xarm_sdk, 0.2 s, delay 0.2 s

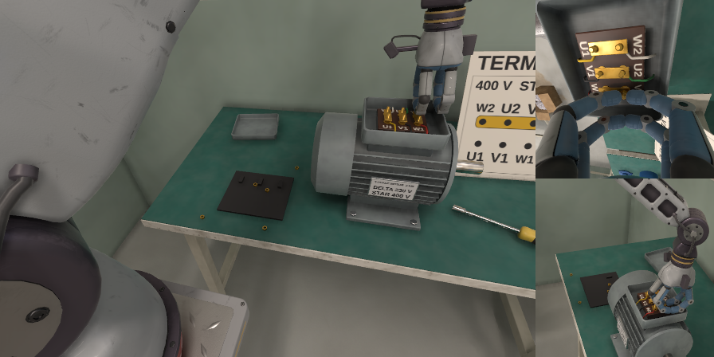R 784 -375 228, -17 -12 -98, 99 -5 -16, 5, tips 18 -11 131, 18 10 131, -18 6 130, -18 -6 130. Base. Camera 226 -214 535, 70 23 -68, 25 -96 -7
arm.set_servo_cartesian([783.5, -374.9, 227.7, -170.6, 7.0, 88.3])
arm.set_gripper_position(31)
arm.move_thumb(18.5, -10.9, 130.5)
arm.move_index(18.4, 9.8, 130.9)
arm.move_middle(-18.4, 6.4, 129.7)
arm.move_ring(-18.4, -6.1, 129.6)
base.move(0.0, 0.0, 0.0)

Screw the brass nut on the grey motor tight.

arm.set_servo_cartesian([777.2, -373.5, 226.6, -170.4, 7.4, 71.0])
arm.set_gripper_position(0)
arm.move_thumb(18.5, -7.6, 128.0)
arm.move_index(18.4, 4.6, 128.9)
arm.move_middle(-18.4, 3.7, 128.0)
arm.move_ring(-18.4, -3.0, 128.2)
base.move(-0.2, 0.0, 0.0)
